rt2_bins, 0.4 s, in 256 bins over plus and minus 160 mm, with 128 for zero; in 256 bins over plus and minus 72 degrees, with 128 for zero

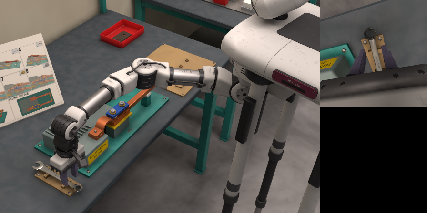R 480 610 906, 0 1 -100, -16 99 1, 37. Base. Camera -383 1175 2044, 51 -59 -63, -73 -68 5

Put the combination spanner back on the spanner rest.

0 127 127 189 128 128 128 92 128 128 128
